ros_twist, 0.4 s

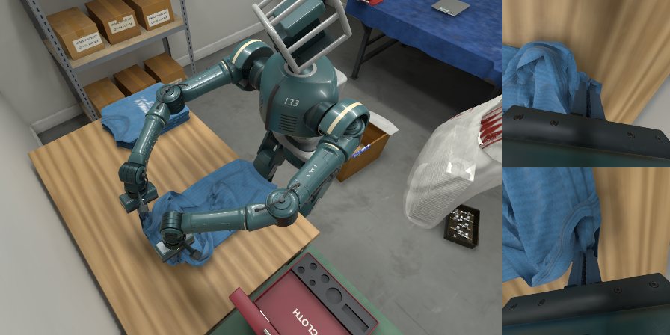R 628 -111 890, 13 6 -99, 99 -1 13, 4. L 627 93 886, 13 -4 -99, 99 1 13, 3. Base. Camera 696 541 1871, -39 -46 -80, -76 65 0

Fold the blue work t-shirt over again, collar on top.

right_twist: {linear: {x: -0.001, y: -0.001, z: 0.099}, angular: {x: 0.00, y: -0.17, z: 0.00}}
right_gripper: {position: 0.001}
left_twist: {linear: {x: 0.002, y: 0.000, z: 0.101}, angular: {x: -0.01, y: -0.18, z: 0.00}}
left_gripper: {position: 0.001}
cmd_vel: {linear: {x: 0.000, y: 0.000}, angular: {z: 0.000}}
